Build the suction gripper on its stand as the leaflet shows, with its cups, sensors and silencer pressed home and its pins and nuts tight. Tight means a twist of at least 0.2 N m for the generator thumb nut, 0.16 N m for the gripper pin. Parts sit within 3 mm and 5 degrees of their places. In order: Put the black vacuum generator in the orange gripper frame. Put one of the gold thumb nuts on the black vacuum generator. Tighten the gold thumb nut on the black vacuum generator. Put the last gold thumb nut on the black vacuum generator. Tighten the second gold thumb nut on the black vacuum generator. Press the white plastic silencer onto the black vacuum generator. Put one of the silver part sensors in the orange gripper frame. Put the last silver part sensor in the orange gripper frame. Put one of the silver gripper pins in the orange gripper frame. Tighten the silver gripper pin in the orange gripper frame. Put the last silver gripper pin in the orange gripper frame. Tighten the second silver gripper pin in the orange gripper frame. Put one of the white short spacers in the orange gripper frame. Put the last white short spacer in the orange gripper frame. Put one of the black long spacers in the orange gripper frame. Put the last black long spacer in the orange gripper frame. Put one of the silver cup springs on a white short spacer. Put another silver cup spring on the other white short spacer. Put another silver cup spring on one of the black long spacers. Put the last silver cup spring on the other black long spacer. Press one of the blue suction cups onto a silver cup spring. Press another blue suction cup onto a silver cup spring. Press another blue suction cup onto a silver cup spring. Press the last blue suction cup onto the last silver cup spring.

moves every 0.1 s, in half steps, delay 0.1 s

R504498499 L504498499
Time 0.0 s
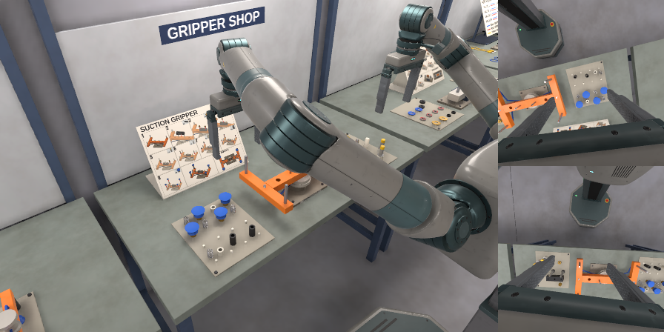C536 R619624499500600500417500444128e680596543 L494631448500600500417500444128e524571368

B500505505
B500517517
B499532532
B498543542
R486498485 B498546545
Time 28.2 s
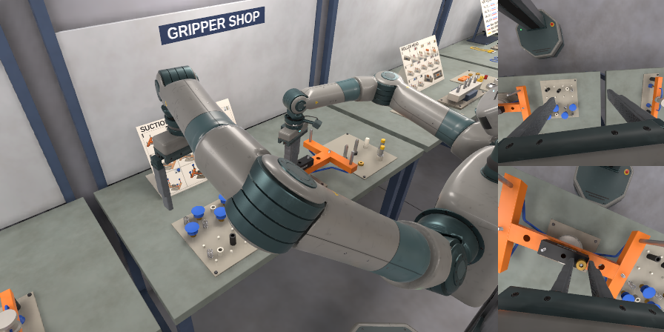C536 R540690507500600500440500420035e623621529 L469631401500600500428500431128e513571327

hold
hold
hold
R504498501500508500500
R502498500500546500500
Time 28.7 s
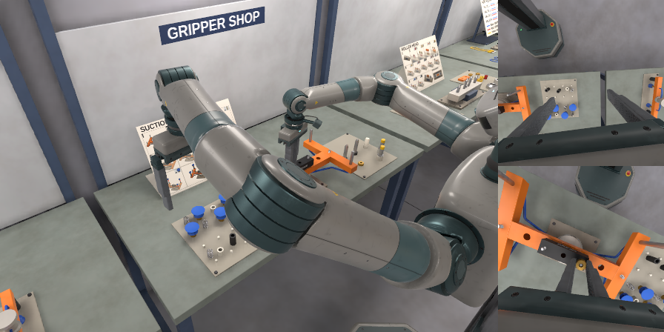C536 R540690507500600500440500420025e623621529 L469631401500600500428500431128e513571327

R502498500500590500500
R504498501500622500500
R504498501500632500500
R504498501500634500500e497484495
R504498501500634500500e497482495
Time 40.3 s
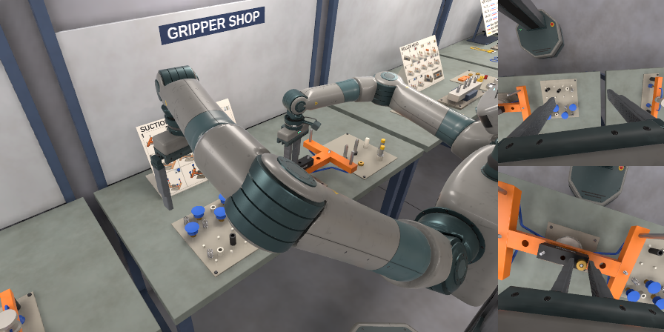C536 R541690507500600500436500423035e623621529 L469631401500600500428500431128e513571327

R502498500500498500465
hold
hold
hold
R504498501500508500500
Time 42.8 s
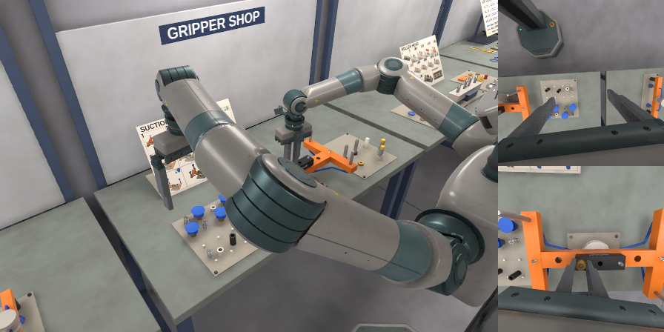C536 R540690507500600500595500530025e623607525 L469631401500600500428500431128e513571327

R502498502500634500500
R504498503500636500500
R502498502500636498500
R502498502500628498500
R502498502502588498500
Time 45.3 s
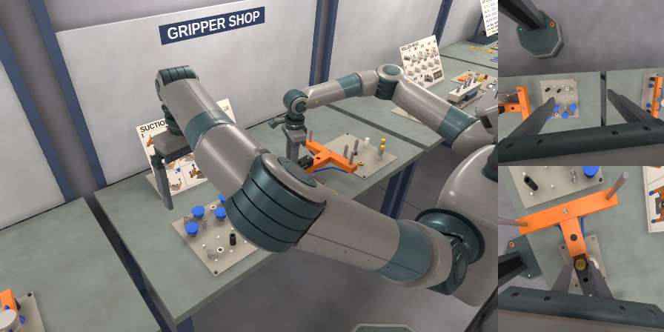C536 R540690507500600500466500594035e623614528 L469631401500600500428500431128e513571327

R504498499500364500500
R504498499500364500500
R502498500500364500500
R502498498500366500500
R504498499500366500500
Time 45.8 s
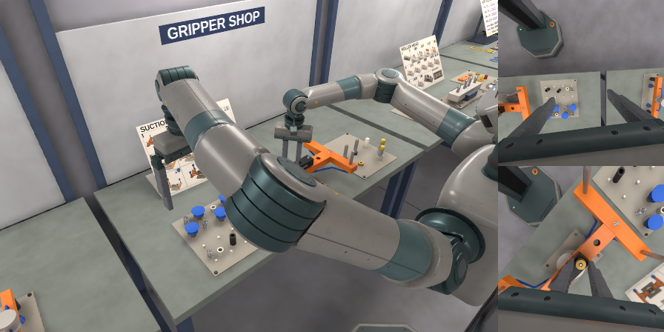C536 R540690507500600500402500518035e623618528 L469631401500600500428500431128e513571327

R504498499500366500500
R502500500500366500500e494512497
R502500500500372500500
R502498500500412500500
R502498498500456500500
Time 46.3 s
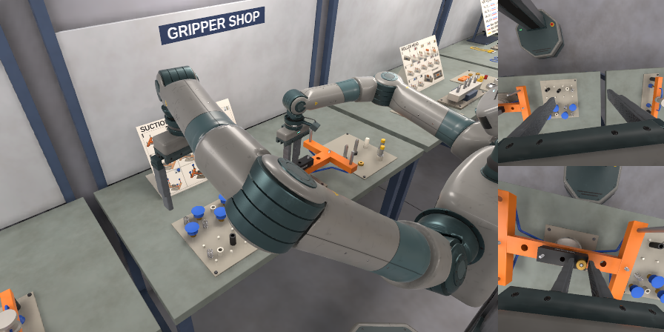C536 R540690507500600500432500427035e623621529 L469631401500600500428500431128e513571327

R502498498500486500500
R502498498500496500465
hold
hold
hold
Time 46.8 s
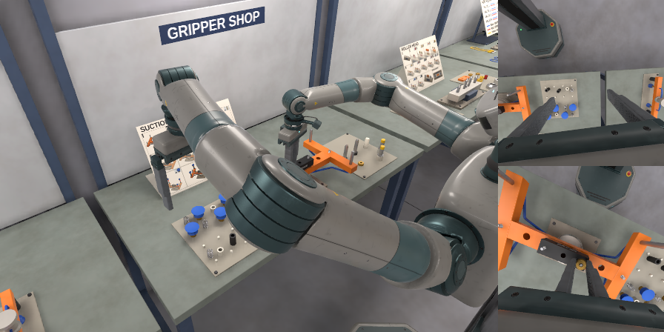C536 R540690507501600500441500419025e623622529 L469631401500600500428500431128e513571327

R504498501500508500500
R504498501500548500500
R504498501500592500500
R504498501500622500500
R504498499500630500500
R504498499500634500500e497484495
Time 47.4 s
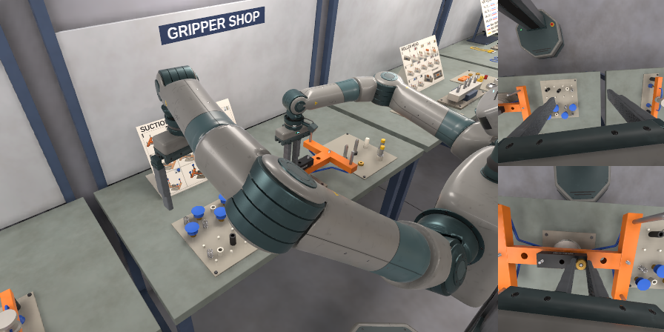C536 R540690507500600500412500453025e623621529 L469631401500600500428500431128e513571327

R504498499500634500500
R504498499500636500500
R502498498500634500500
R502498498500634500500
R502500498500634500500
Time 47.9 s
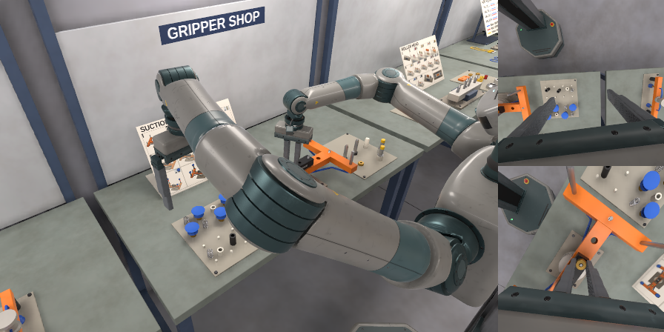C536 R541690507500600499414500552025e623617528 L469631401500600500428500431128e513571327

R502500500500636500500e495482493
R502500500500636500500e494480491
R502500500500636500500e494480491
R502500502500636500500e495482491
R502500502500634500500
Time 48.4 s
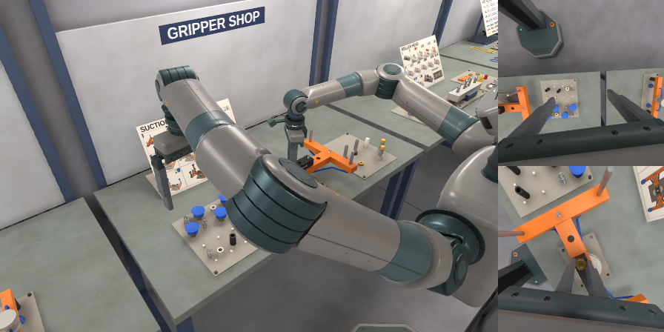C536 R541690507500600500512500599025e623612527 L469631401500600500428500431128e513571327

R502500502500634500500
R502500502502634500500
R504500503502636500500
R504500503502636500500
R504500503500636500500
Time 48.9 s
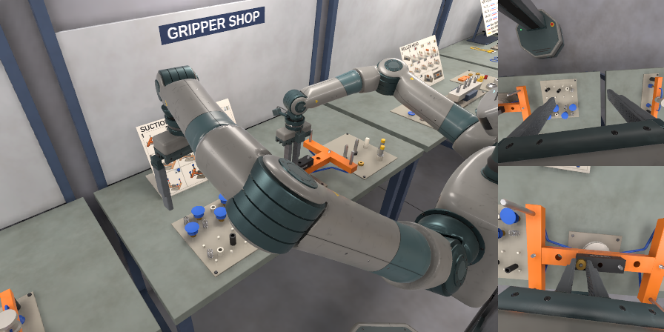C536 R541691507500600500592500540025e623607525 L469631401500600500428500431128e513572328

R503500505500636500500e490474486
R503500505500634500500
R503500505502634498500
R506500503502628498500
R506500503500590498500
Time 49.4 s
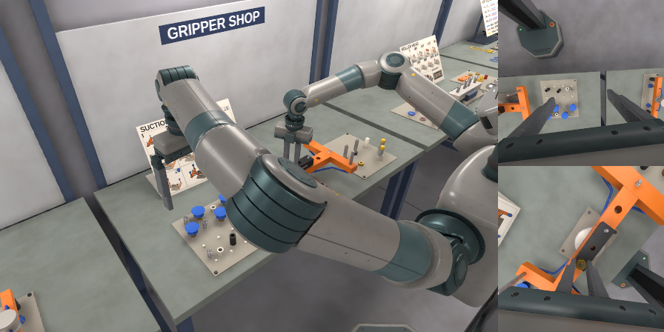C536 R540691507500600500587500450025e622602523 L469631401500600500428500431128e513571327

hold
R506500503500514500500
hold
hold
R504500503500456500514
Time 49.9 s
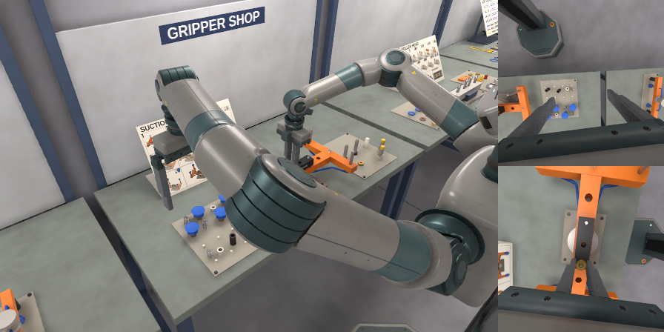C536 R540691507500600500560500420025e622600521 L469631401500600500428500431128e513571327

R504500503500412500510
R504500501500382500500
R504500499500374500500
R503500496500372500500
R502500498500372500500e499526508
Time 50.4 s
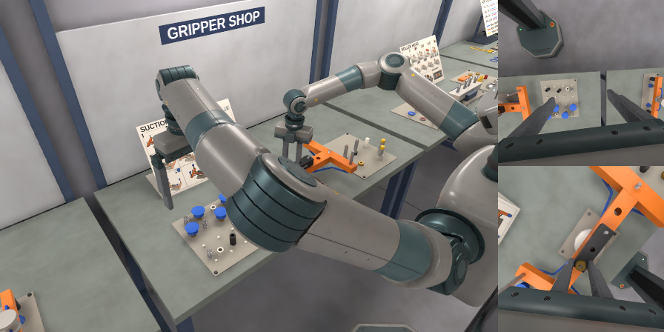C536 R541691507500600500595500469035e622604524 L469631401500600500428500431128e513571327

R502500500500372502500
R502500498500372500500
R504500501500372500500
R502500500500372500500
R502500500500372502500
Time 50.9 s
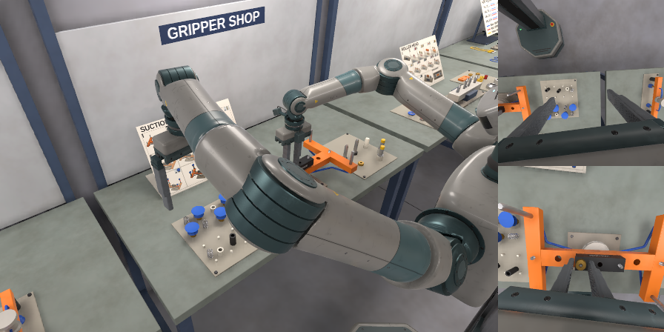C536 R541691507500600500578500563035e623609526 L469631401500600500428500431128e513571327

R502500500500372502500
R504500499500374500500e497518504
R502500500500374500500
R502500500500372500500
R504500499500372500500
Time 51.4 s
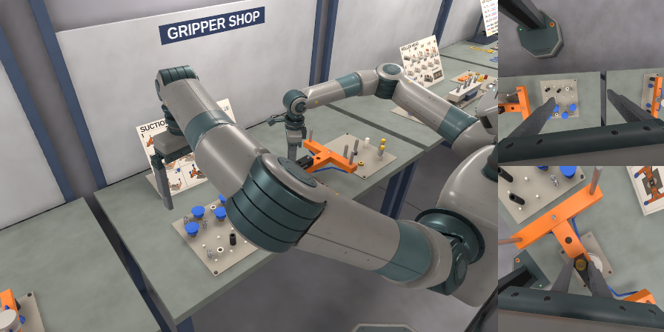C536 R540691507500600500491500600035e623614527 L469631401500600500428500431128e513571327

R504500499500372500500
R504500499500372500500
R504500501500372500500
R502500498500372500500e496514499
R504500499500372500500
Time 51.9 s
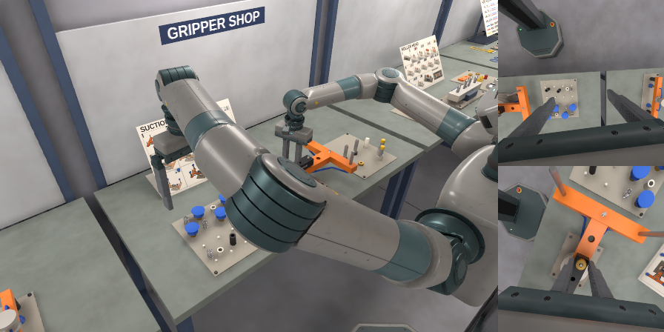C536 R541691507500600500412500547035e623618528 L469631401500600500428500431128e513571327

R504498501500372500500
R504498501500372500500
R504498501500380500500
R504498499500416500500
hold
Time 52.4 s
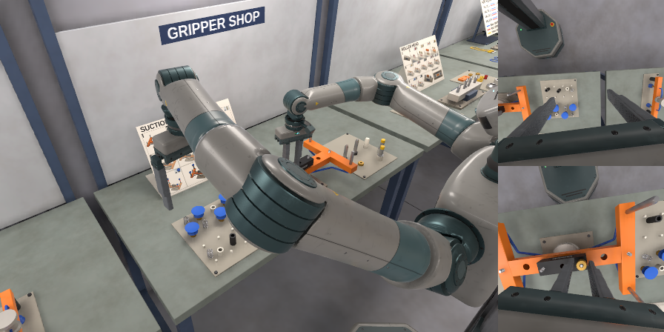C536 R541691507500600500412500453035e623621529 L469631401500600500428500431128e513571327

hold
R502498500500498500465
hold
hold
hold
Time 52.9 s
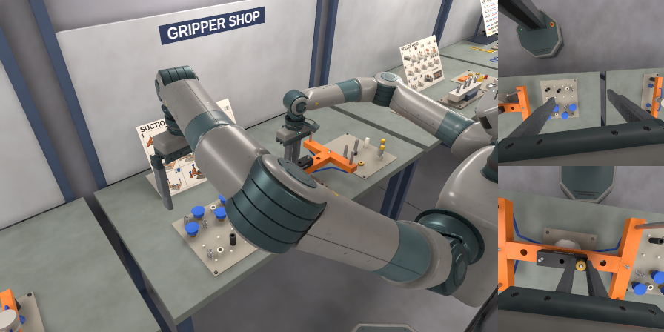C536 R541691507500600500422500438025e623622529 L469631401500600500428500431128e513571327

R504500501500504500500
R504506503500516500500
R504510503500538500500
R504512503500574500500e494498497
R504512503500608500500e494494497
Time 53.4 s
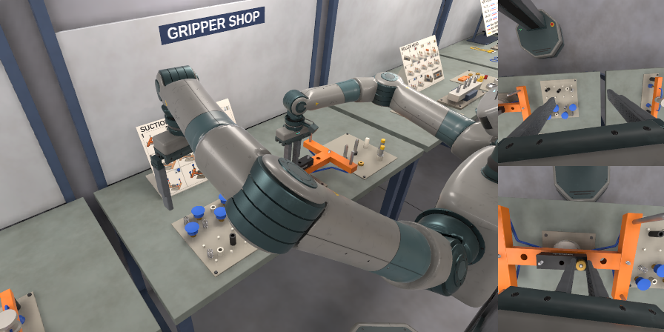C536 R540691507500600500414500449025e623622529 L469631400500600500428500431128e513571327

R504512501500628500500e495494495
R504512499500636500500e495494495
R502512498500636500500e497496495
R502512498500638500500e496494497
R502512498498638500500e495494495
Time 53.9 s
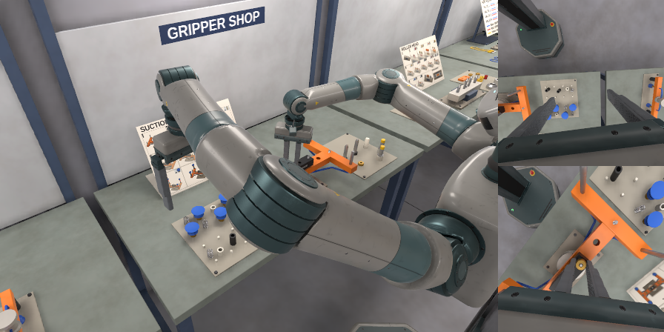C536 R541691507500600500409500541025e623618528 L469631401500600500428500431128e513571328

R502514500500638500500e497492495
R502514498500638500500e497492495
R502514500500638500500e498492498
R502514500500640500500e497490495
R506514501500638500500
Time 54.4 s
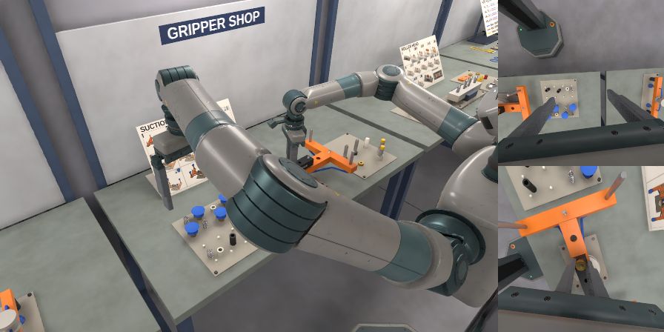C536 R540691507500600500489500599026e623615527 L469631401500600500428500431128e513571328

R504514501500640502500
R506514501500640500500
R506514499500638500500
R509512497498638500500
R506512499500638500500e494480491
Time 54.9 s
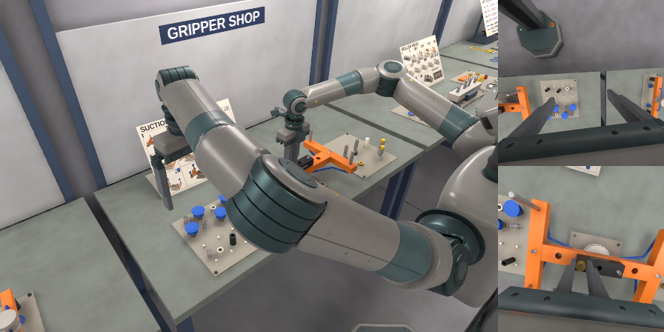C536 R540691507500600500581500559025e623611526 L469631401500600500428500431128e513571328

R506512499500640500500e494478489
R507512497500640500500e490478486
R505512497500638500500e492482486
R503512496500638500500e488482486
R503512496500630500500e490480486
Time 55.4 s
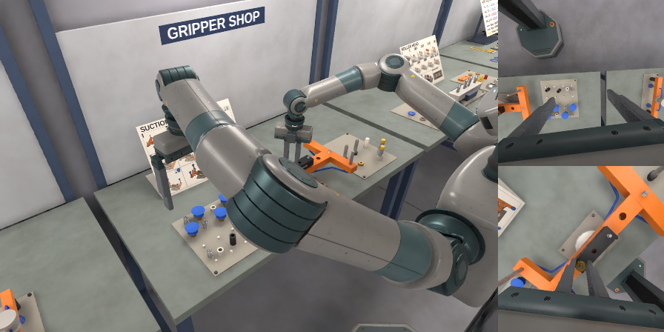C536 R541691507500600500587500451025e622603523 L469631401500600500428500431128e513571328

R502512498500592500500
R502512498500548500500
hold
hold
hold
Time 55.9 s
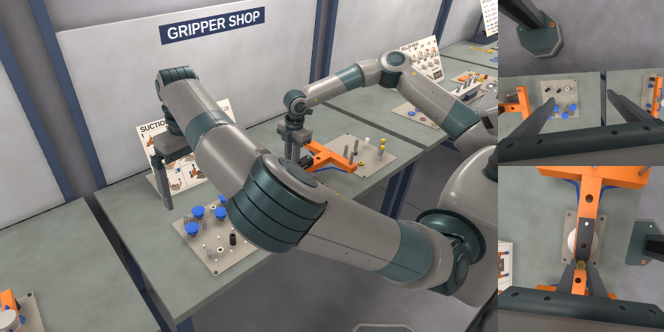C536 R541691507500600500561500421025e622601522 L469631401500600500428500431128e513571328

R502506498
R502500498500502500514
R502496500500502500510
R502496502500496500500
R502494500500458500500
R502496500500416502500
R504498501500384502500
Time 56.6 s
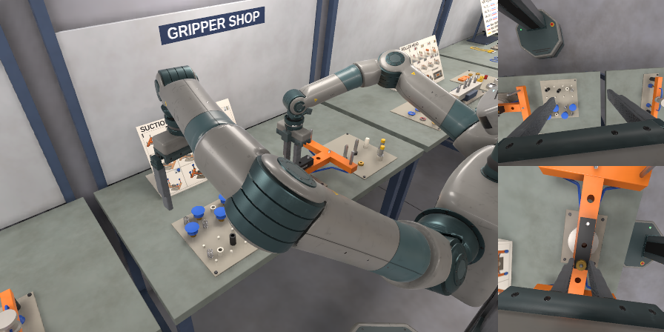C536 R540690507501600500572500430035e622602523 L469631401500600500428500431128e513571327

R504500501500374500500
R504500501502372500500
R502500500500372500500
R502498500500372502500
R502500500500372502500
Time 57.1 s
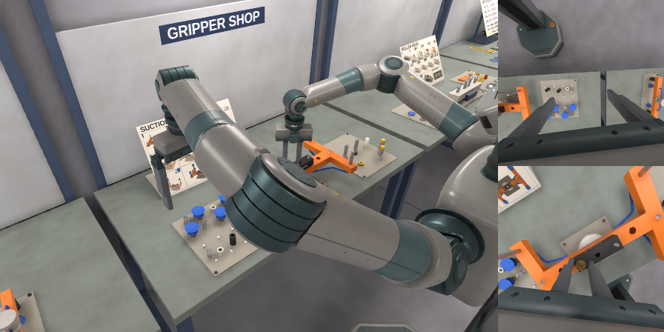C536 R541690507500600500598500519035e623609525 L469631401500600500428500431128e513571327

R504498499500372500500e499520506
R504498499500372500500e497520504
R504496499500372500500e497520504
R504498501500372500500e497524504
R504500501500372500500e497522504
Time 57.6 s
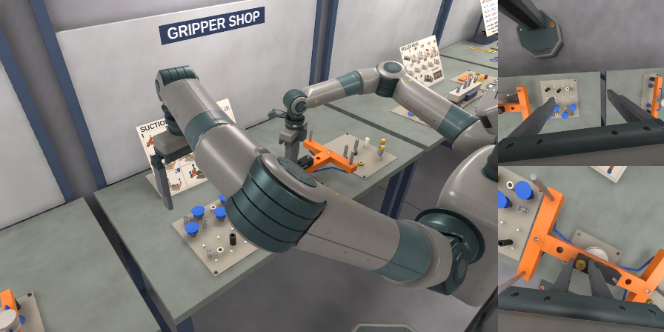C536 R541690507500600500547500589035e623612527 L469631401500600500428500431128e513571327

R502500498500372500500
R502500498500370500500
R502498498500370502500
R504500501500372500500
R502500500500372500500
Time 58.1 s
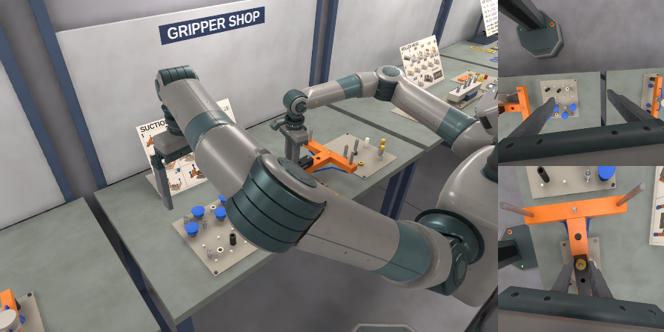C536 R541690507500600500451500587035e623616528 L469631401500600500428500431128e513571327

R502500500500372500500
R502498498500372500500e494514499
R502498498500372500500e494512499
R502498500500370500500e494512499
R502498500500370500500e492514499
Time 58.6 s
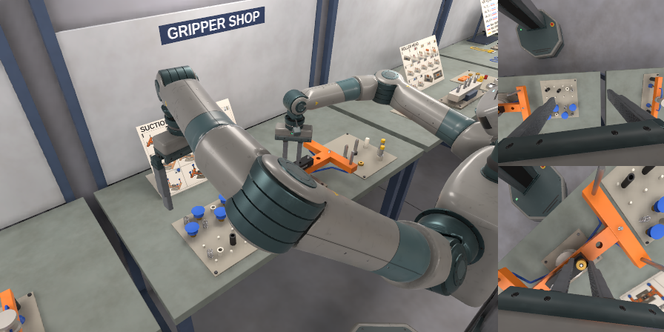C536 R541691507500600500400500507035e623620529 L469631401500600500428500431128e513571327

R502500500500372500500
R502500498500372500500
R504500499500372500500
R504500501500372500500
R504500501500378500500
